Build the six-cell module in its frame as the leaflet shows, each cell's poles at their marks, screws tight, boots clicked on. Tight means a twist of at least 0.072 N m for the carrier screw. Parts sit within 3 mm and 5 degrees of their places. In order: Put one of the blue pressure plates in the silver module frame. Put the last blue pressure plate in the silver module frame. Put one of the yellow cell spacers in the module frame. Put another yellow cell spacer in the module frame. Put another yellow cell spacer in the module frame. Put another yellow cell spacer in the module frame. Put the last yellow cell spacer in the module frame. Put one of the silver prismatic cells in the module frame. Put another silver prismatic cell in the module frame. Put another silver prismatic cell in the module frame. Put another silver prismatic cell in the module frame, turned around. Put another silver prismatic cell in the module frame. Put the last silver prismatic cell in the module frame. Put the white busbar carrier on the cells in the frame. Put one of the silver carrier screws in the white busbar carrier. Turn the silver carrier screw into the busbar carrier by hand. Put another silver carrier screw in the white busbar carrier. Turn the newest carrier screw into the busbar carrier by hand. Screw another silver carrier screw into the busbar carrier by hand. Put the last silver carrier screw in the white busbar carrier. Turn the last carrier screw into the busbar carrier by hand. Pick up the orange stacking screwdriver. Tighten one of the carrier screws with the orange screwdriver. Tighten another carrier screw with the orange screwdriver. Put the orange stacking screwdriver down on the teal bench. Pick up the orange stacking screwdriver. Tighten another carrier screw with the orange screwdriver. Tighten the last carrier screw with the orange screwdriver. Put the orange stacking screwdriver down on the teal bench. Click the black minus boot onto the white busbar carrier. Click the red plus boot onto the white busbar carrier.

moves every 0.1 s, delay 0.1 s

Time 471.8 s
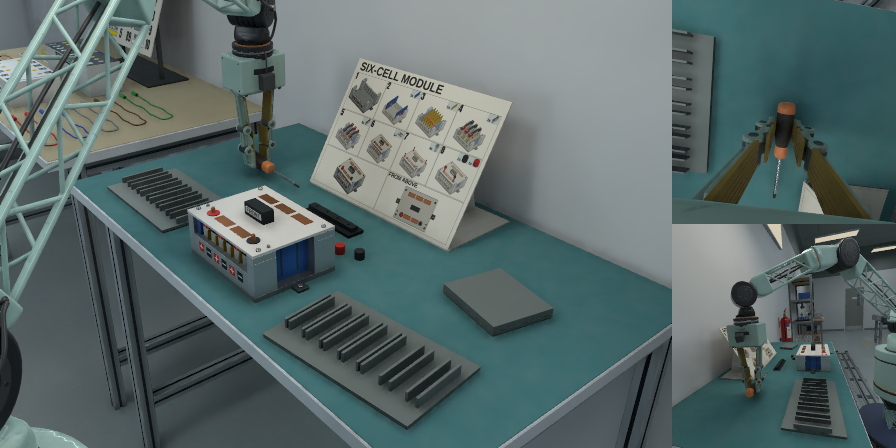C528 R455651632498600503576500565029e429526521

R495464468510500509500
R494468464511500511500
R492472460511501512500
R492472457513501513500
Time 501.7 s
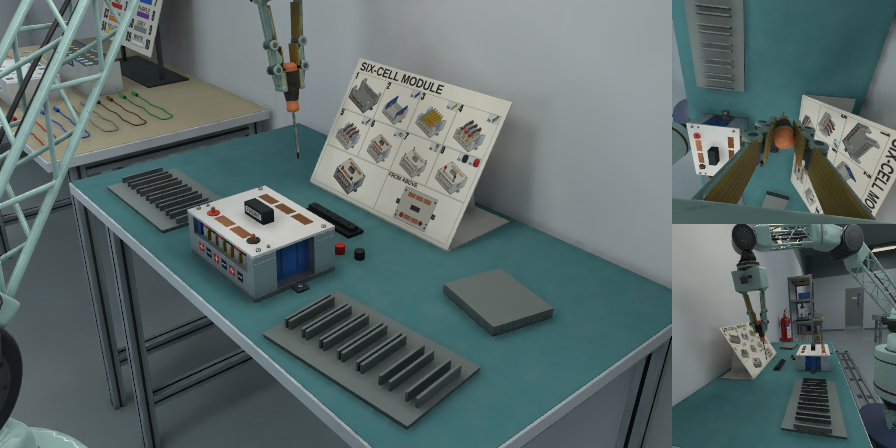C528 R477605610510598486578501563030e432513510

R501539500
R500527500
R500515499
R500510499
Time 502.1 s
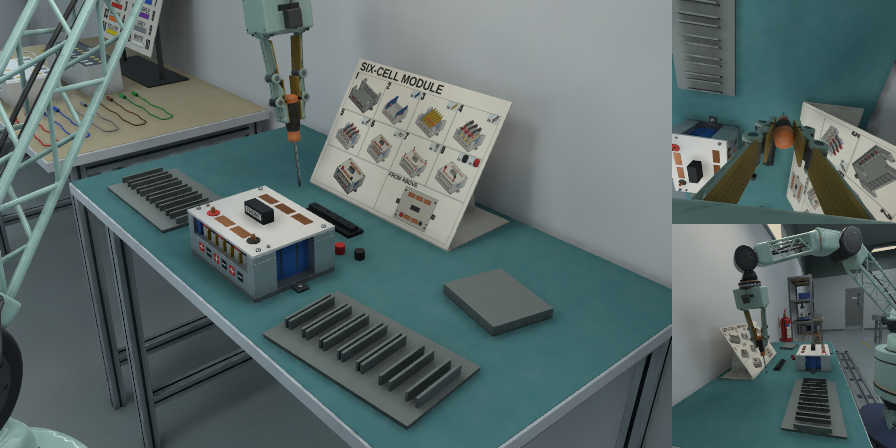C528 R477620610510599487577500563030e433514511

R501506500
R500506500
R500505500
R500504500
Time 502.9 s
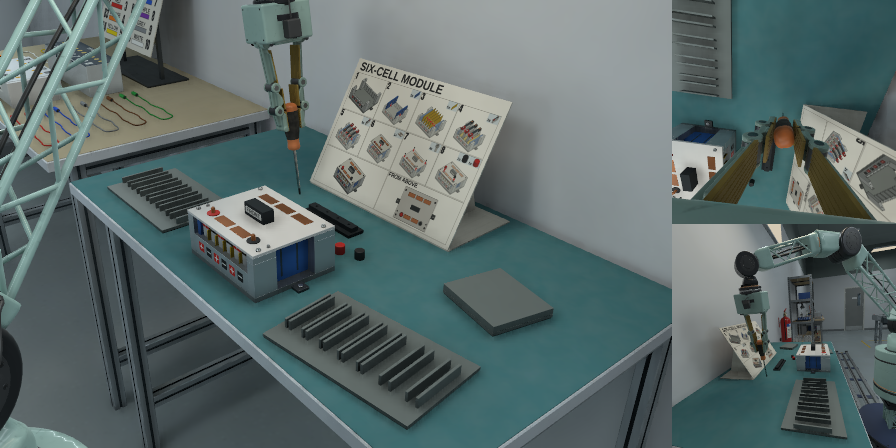C528 R475624612510599488577500564030e432516512

R488509514503500503500
R486511516503500504500
R485513518504500504500
R484516519505500504500
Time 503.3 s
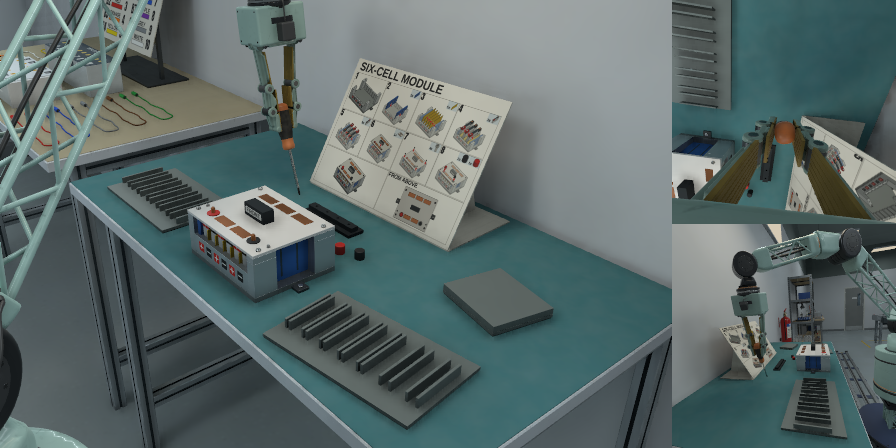C528 R470626618507599490577500564029e431519516

R485518518505500503500
R486519518505500504500
R486523518505500504500
R486526517505500504500
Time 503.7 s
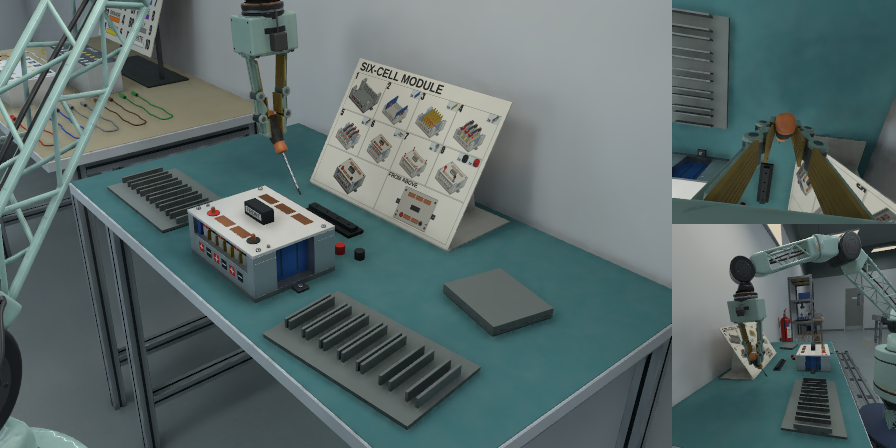C528 R464634626503600495577500564029e430524519

R487527515504500503500
R489526513
R491527511503500501500
R493527509
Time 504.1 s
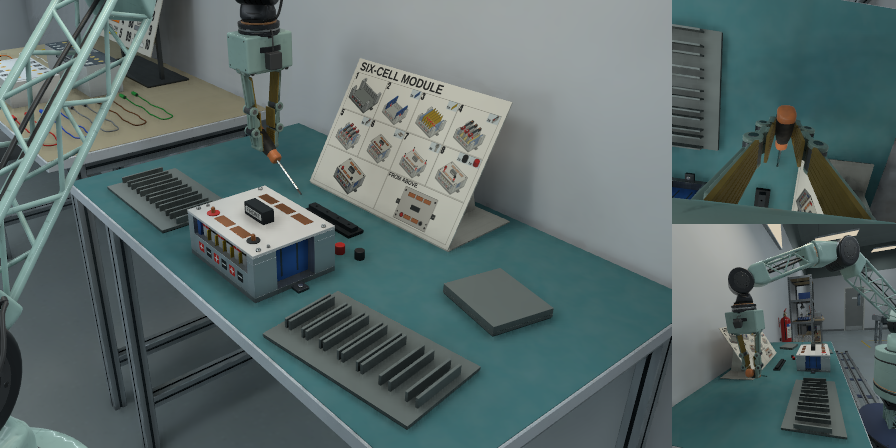C528 R459645631500600498577501564028e430529523

R495524507
R496523505
R498519503
R498514502
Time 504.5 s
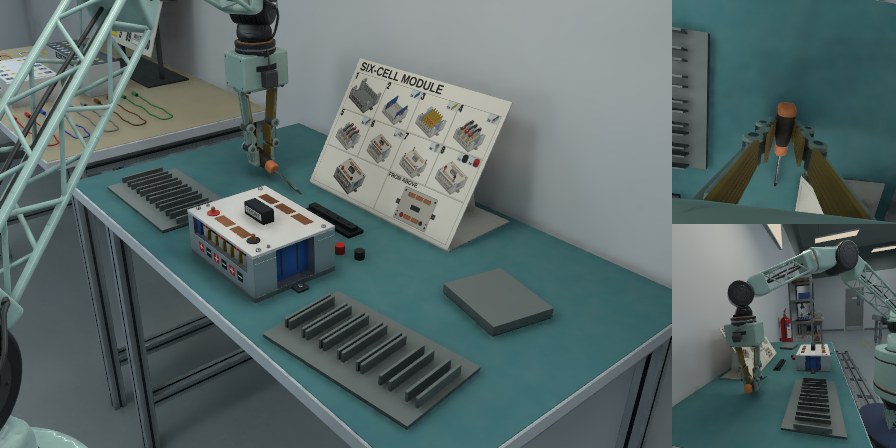C528 R457655634501600499577500564029e429534526

R499508501
hold
R500501500
hold
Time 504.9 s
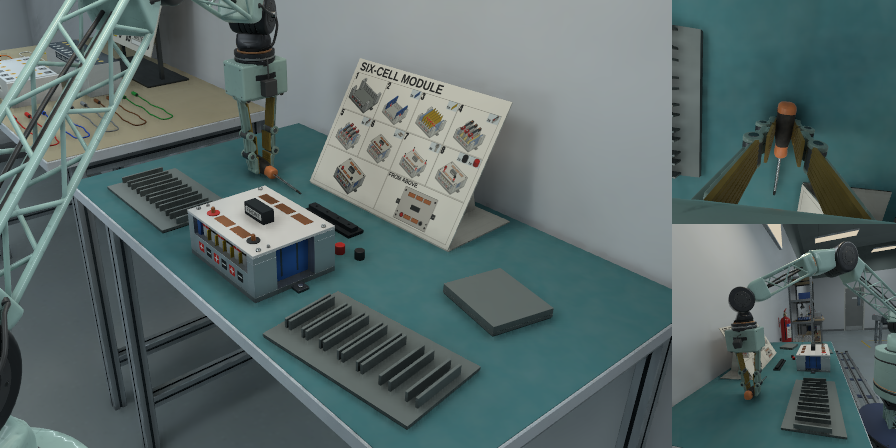C528 R457658634501600500577500564028e429534527

R500501500500500501520
hold
hold
hold
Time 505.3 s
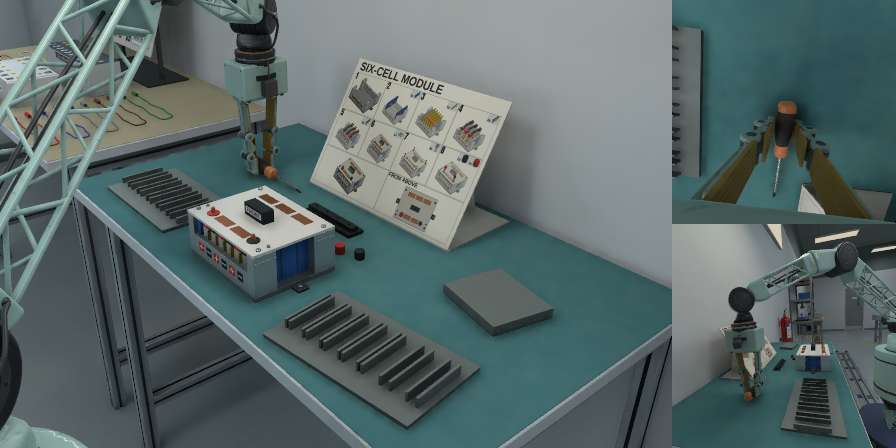C528 R457658634500600499577500564047e429534527

R500498500
R500489500
R501476500
R502461497
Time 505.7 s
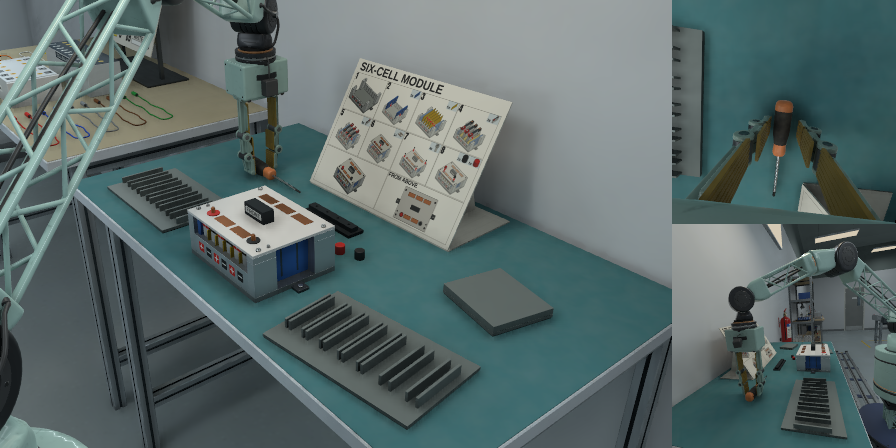C528 R457655634500600500577500564049e429532526

R505454491500500500490
R512458477
R520470464499501500500
R526483455
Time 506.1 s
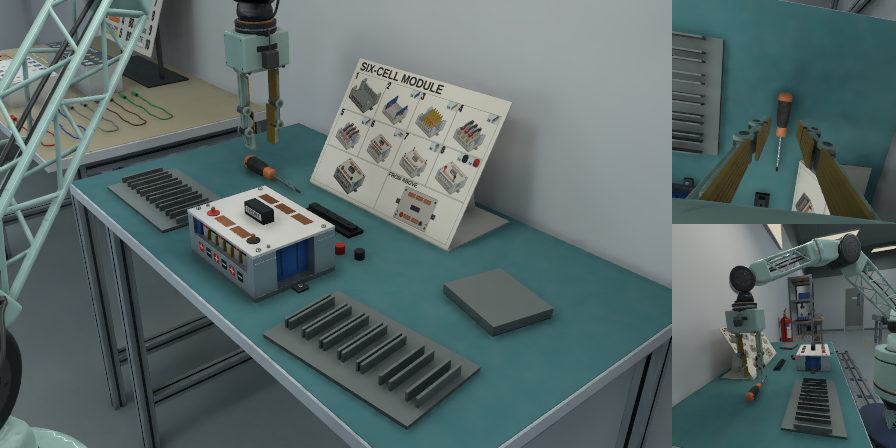C528 R460638628500600501577499564046e430519516

R527492452499501500500
R528498450
R528499449498501500500
R529500449
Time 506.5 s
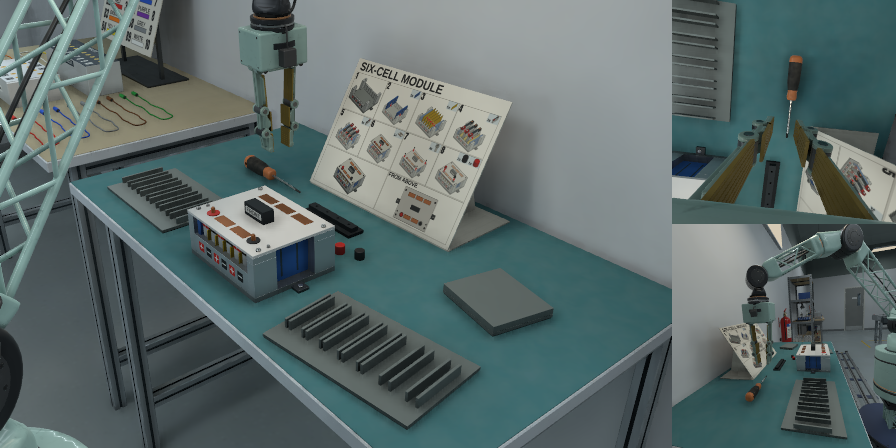C528 R472635607500600502578499563039e436505501

R528500449498501500500
R528499450498502500500
R528499450
R529500450
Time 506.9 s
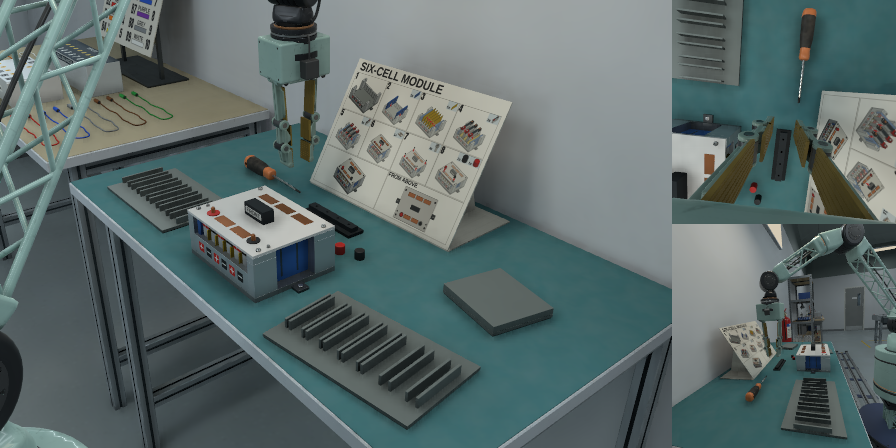C528 R484635586500600502579499561039e441495488

R529500450498501500500
R529500450
R528500449498501499500
R528499450498501499500
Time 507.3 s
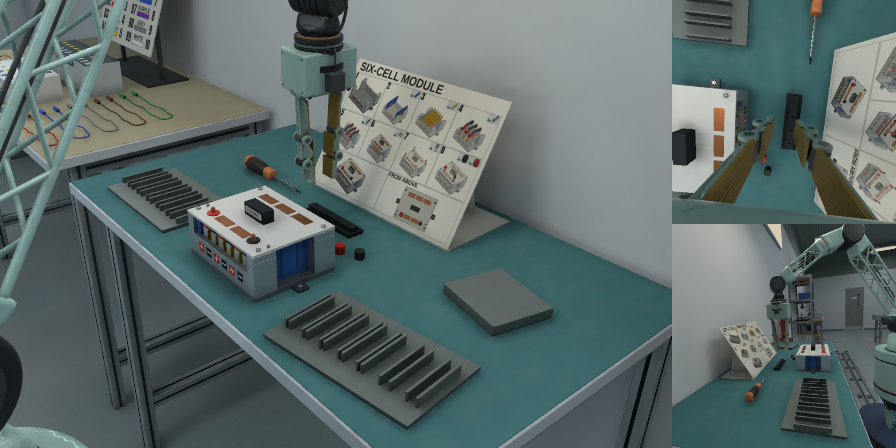C528 R496635565499600502580500560039e446488475

R528501450
R529507451498501500500
R526515453
R521526464498501499500
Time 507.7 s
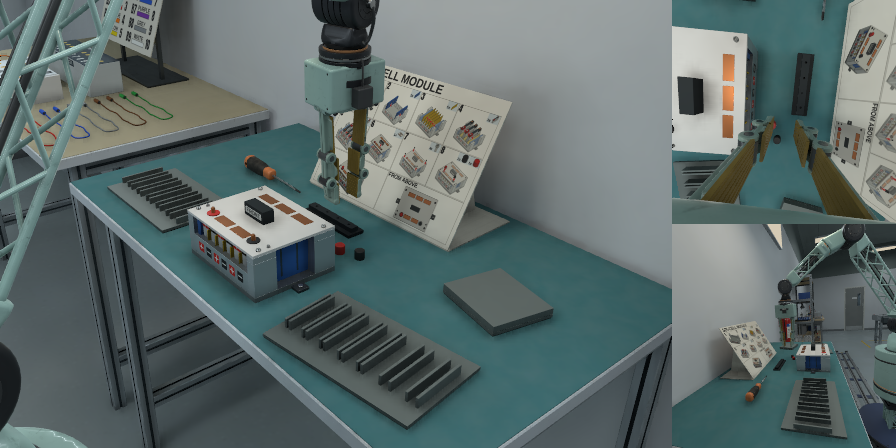C528 R508637544499600502581500559039e451484464

R514535475
R507534488
R503525496
R500513500
